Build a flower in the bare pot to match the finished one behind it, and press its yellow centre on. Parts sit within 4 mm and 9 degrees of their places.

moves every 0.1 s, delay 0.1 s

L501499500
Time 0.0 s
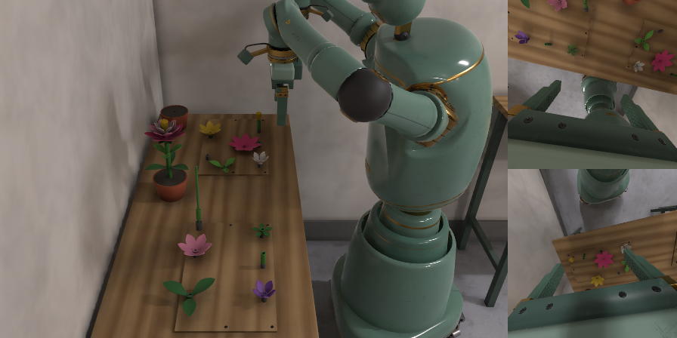C535 R530651601501600500502500400110e544612669 L516644512499600499502501600110e548601449

R501498500 L501497500
R502492500e504492500 L501493500e505489501
R502486500500500501500e507484500 L502487500e508480502
R502481500e509478500 L503480500500500501500e509475503
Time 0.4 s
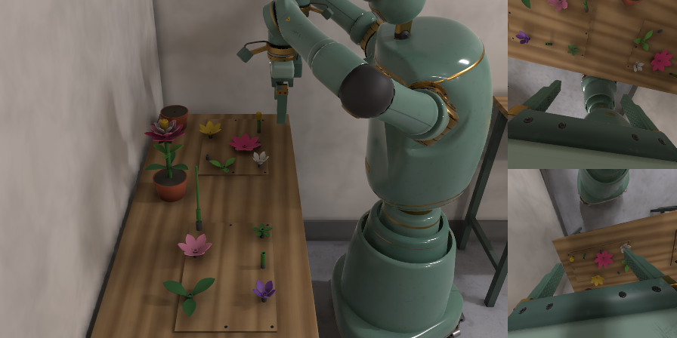C535 R531647601501600500502500400110e545609669 L517640512499600499502501600110e550597449

R502477500e509475499 L502476500e509473504
R501473500e510473499 L501473500e510471505
R501474500e509474499 L501474500e509473505
R501477500e508477499 L501477500e507476504
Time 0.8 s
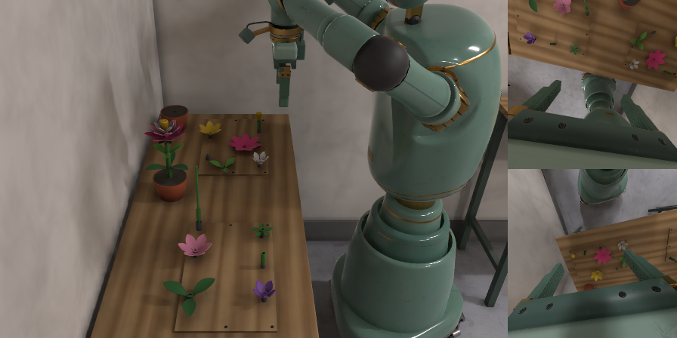C535 R531636601500600500502500400110e549597668 L517629512498600500502500600110e555585451

R500481500e507479499 L500481500e505479503
R500481500e507479499 L500481500e505479503
R500481500e506479499 L500481500e505479503
R501480500e506478499 L501480500e505478503
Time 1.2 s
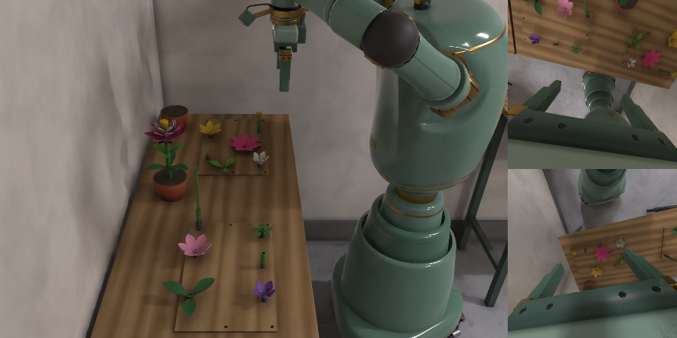C535 R531628601500600500502500400110e552588668 L517621512498600500502500600110e557575453

R501478500e507476499 L501478500e505477503
R500478500e507476499 L500478500e505477503
R500478500e506477499 L500478500e505477504
R500480500e505479499 L500480500e504479503
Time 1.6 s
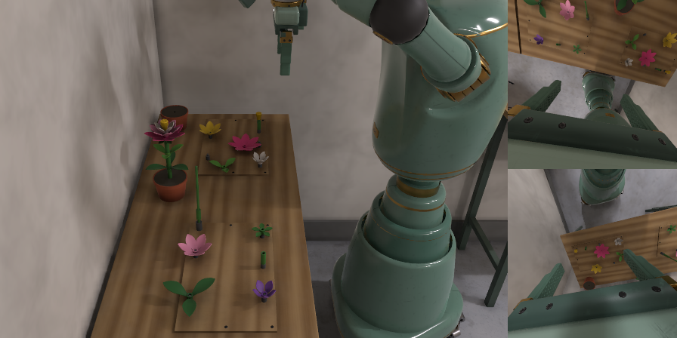C535 R531618601500600500502500400110e555577667 L517611512498600500502500600110e559565454

R500481500e505479499 L500481500e503479503
R500480500e505477499 L500480500e504478503
R500479500e505477499 L500480500e504477503
R500482500e504478499 L500483500e503479503
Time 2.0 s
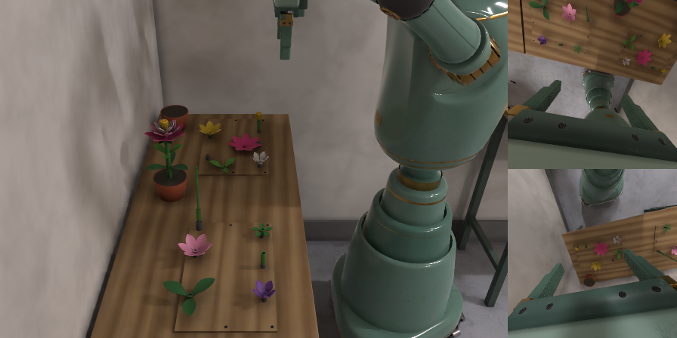C535 R531609601500600500502500400110e557568666 L517603512498600500502500600110e561555456

R500488500e503483499 L499488500e501484502
R499495500500500499500e502491500 L499494500500500500500e500491501
hold
hold
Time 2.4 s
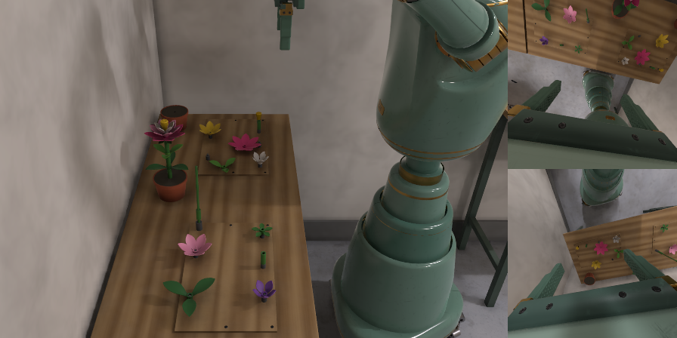C535 R530607602502600500502500400110e558563666 L516600512499600499502501600110e561551456

hold
hold
L501499500
B501501501
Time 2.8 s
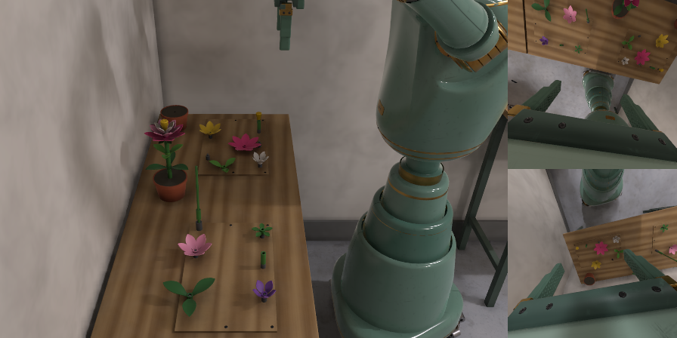C535 R531607601501600500502500400110e558563666 L517600512498600500502501600110e561551456

B503503504
B506506507
B509509511
B512512514
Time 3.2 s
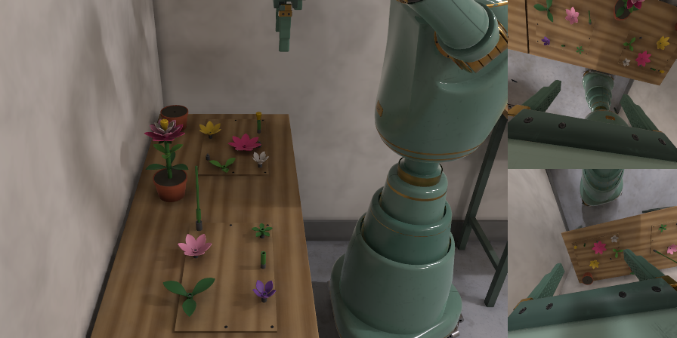C535 R527607597501600500504500400110e553563662 L515600507498600499500501600110e561551452

B515515518
B517518521
B519520523
B521523526
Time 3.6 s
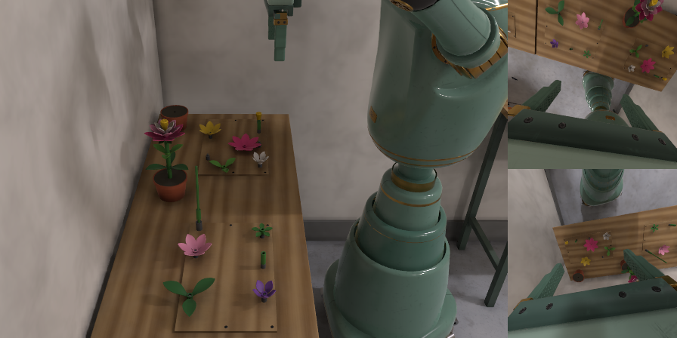C535 R518607583501600500510500400110e540563650 L511600493498600499494501600110e560551441

B523525529
B525526530
B525527531
B526527532
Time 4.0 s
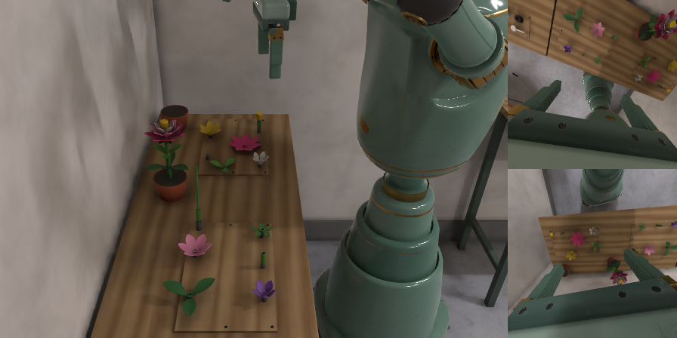C535 R505607562501600501519500402110e522563630 L507600471499600499484501599110e561551424

B527528533
B527529533
B526528532
B525527532
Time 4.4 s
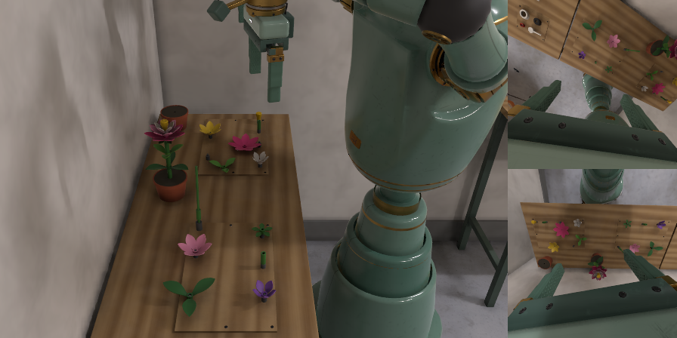C535 R494607537501600501529500404110e503563607 L505600447499600499475500597110e563551406

B525526531
B524525529
B522524527
B520521525
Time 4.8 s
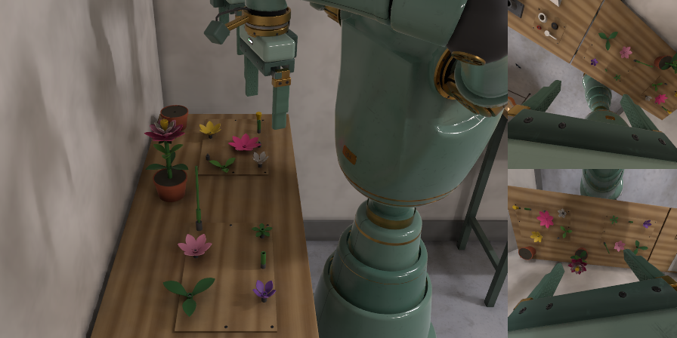C535 R486607514501600501537500407110e489563584 L505600426499600499466500594110e567551389

B518519522
B516516519
B513513516
B510511513
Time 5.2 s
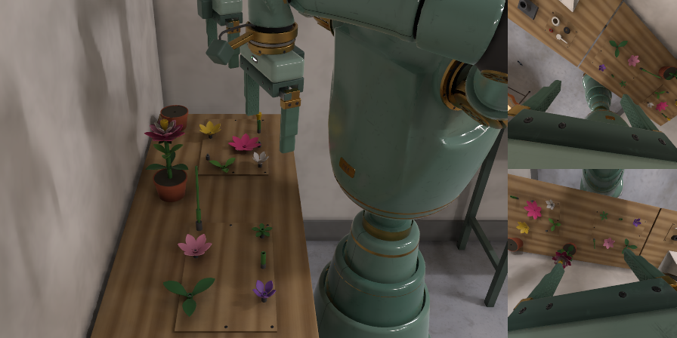C535 R482607498501600501543500410110e481563569 L506600411499600499460500592110e570551379

B508508509
B505504505
hold
hold
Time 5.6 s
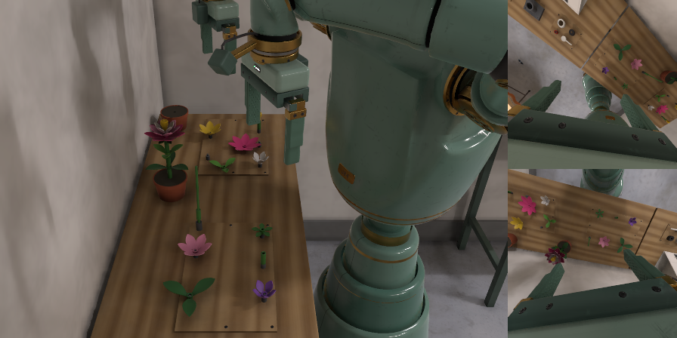C535 R481607494501600501544500410110e478563564 L507600407499600499459500591110e571551376

hold
hold
hold
hold
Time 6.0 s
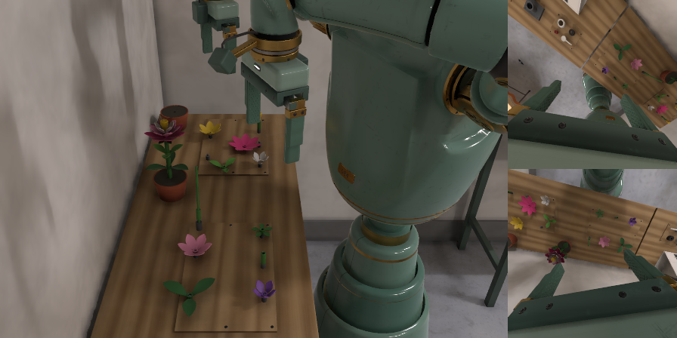C535 R481607494501600501544500410110e479563564 L507600407499600499459500591110e571551376

hold
hold
hold
R498507500500505500495
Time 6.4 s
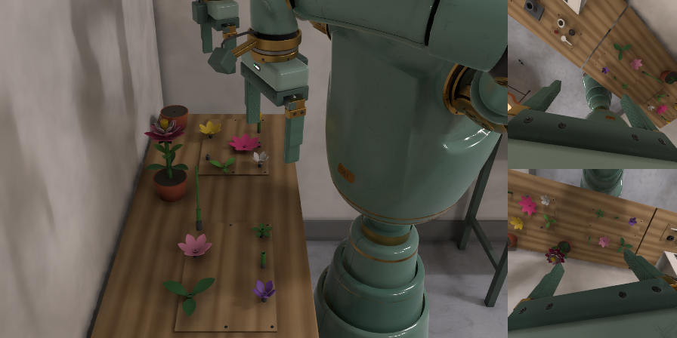C535 R481607494501600501544500410110e479563564 L507600407499600499459500591110e571551376

R496516500500510500486
R494523501500515500500
R493526503500518500492
R492528503499518500500
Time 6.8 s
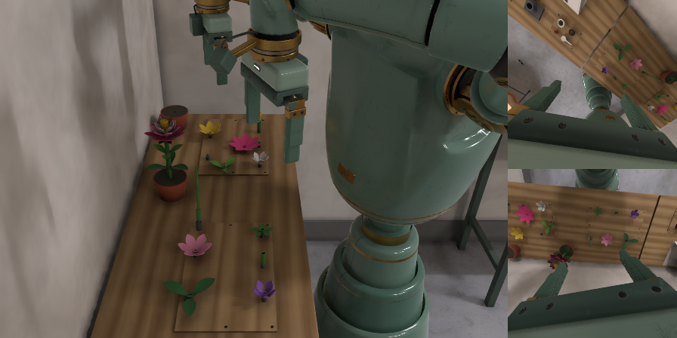C535 R479616495501600501524501403088e477569565 L507600407499600499459500591110e571551376

R492529501499519501491
R492530501500519501500
R493529500500519500492
R493529500499519500500
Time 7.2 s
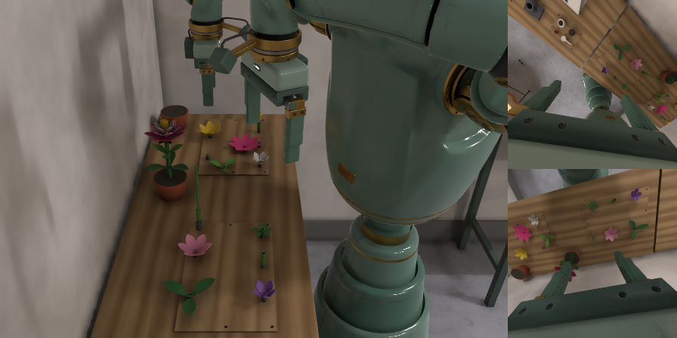C535 R475629495501600500496500400071e475577566 L507600407499600499459500591110e571551376

R492529501499518500491
R491529501500518500500
R491529501500519501491
R492530501500519501500
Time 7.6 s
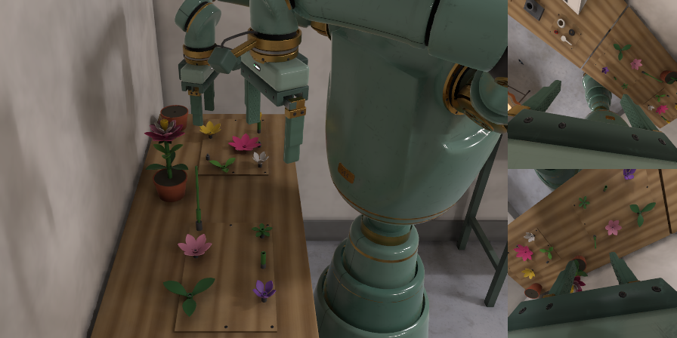C535 R472642496501600500467500405053e473585567 L507600407499600499459500591110e571551376

R492531501499519501492
R492531501499518501500
R492531501500518500491
R492531501500519500500
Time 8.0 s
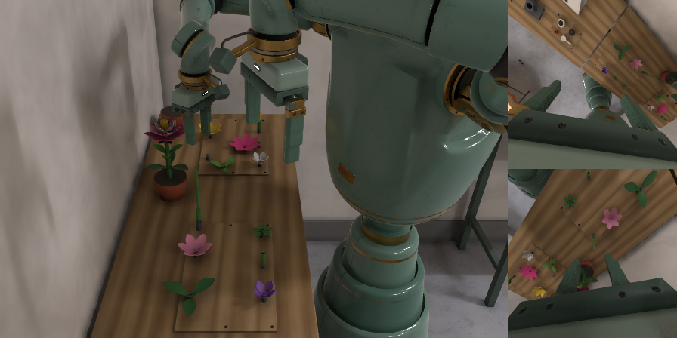C535 R469656496500600499442500419036e473593567 L507600407499600499459500591110e571551376

R493529500499518501496
R495523500499515501500
R497516500500511500500
R498508500
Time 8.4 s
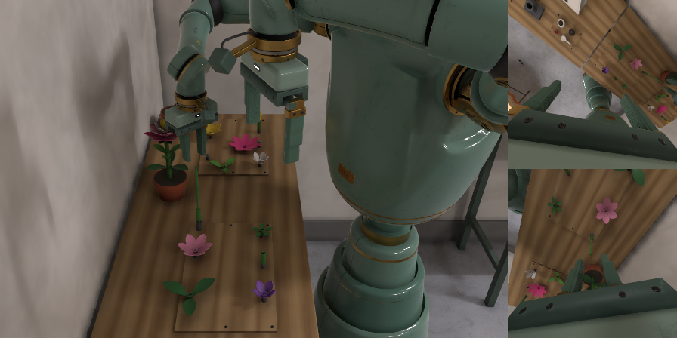C535 R466667496500600499425499434032e473599566 L507600407499600499459501591110e571551376

hold
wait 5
R501499500
hold
hold
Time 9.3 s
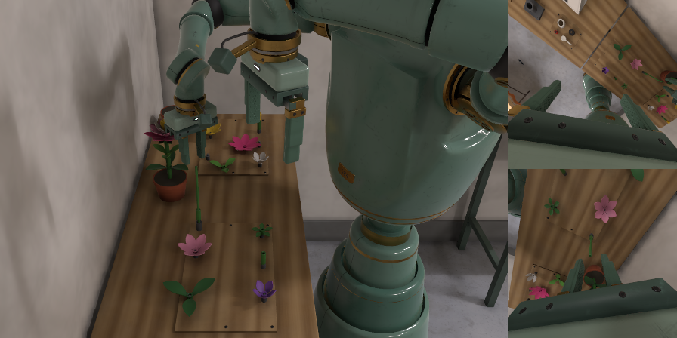C535 R466667496500600499424499435032e473600566 L507600407499600499459500591110e571551376

R502510500500501501500
R504520500
R504524500
R503525501
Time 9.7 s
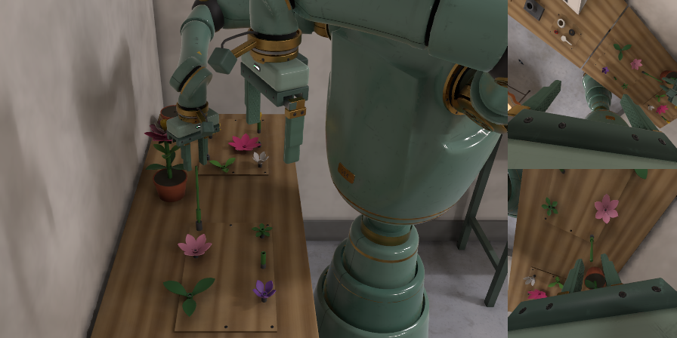C535 R467675496499600499424499435032e473603566 L507600407499600499459500591110e571551376

R502523501
R500520501
R499516501
R499512501
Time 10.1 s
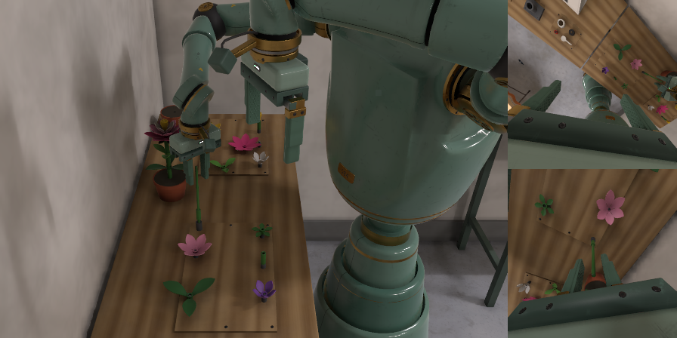C535 R467684496499600499424499435032e474608565 L507600407499600499459500591110e571551376

R499506501
hold
hold
R501499500500500500492
hold
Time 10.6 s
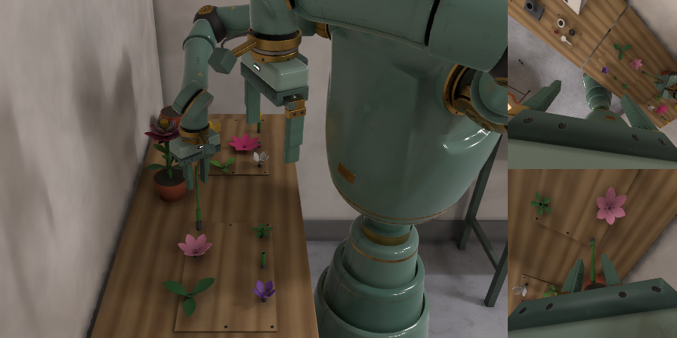C535 R467685496499600499424499435032e474609565 L507600407499600499459500591110e571551376

R500500500499500500492
R500500500
R500500500500500500493
hold
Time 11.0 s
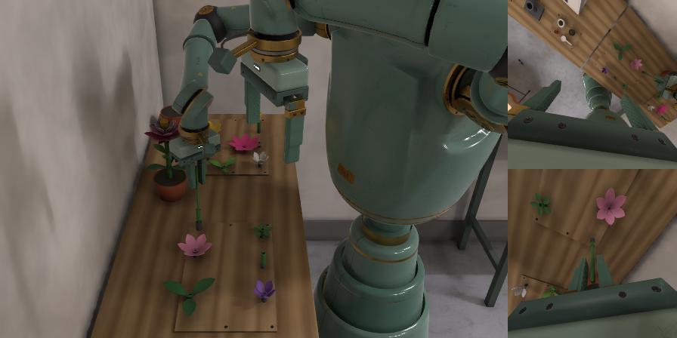C535 R467686496499600498424498435010e474609565 L507600407499600499459500591110e571551376

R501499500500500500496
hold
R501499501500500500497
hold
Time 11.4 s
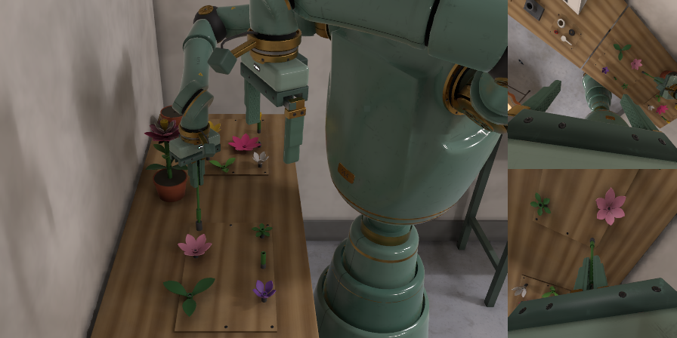C535 R467685496499600498424498435005e474609565 L507600407499600499459500591110e571551376

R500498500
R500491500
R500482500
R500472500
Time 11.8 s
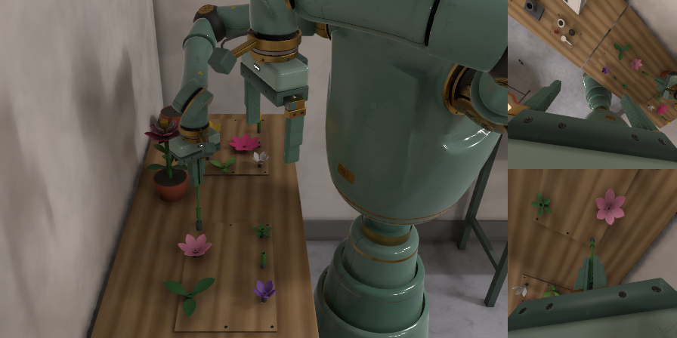C535 R467683496499600499424498435006e474607566 L507600407499600499459500591110e571551376

R499466499
R499467499
R500473500
R501484501
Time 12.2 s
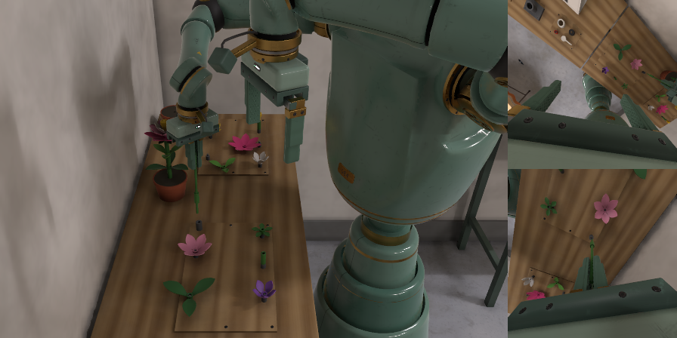C535 R467669496499600498424498435005e473600567 L507600407499600499459500591110e571551376

hold
hold
hold
hold
R503500513500502500500
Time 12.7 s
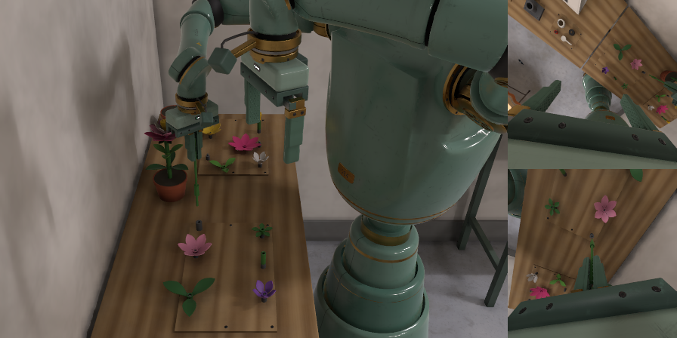C535 R467667496499600499424498435005e473599567 L507600407499600499459500591110e571551376

R505499528500504500500
R506499541500506500500
R506500549500507500500
R503501552501507499500
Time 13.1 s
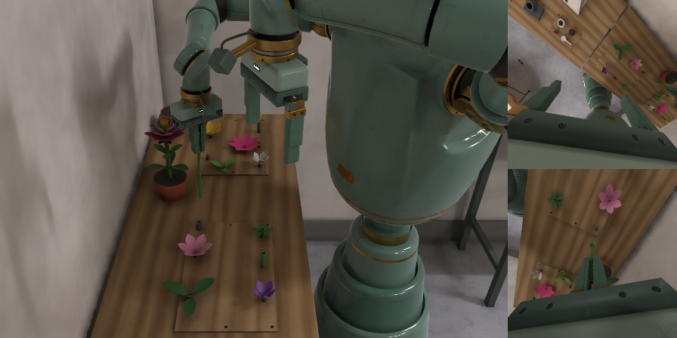C535 R469667510498600498419498441005e480599583 L507600407499600499459500591110e571551376

R500500552501507499500
R497499551501507499500
R493498551501507500500
R490499551500507500500
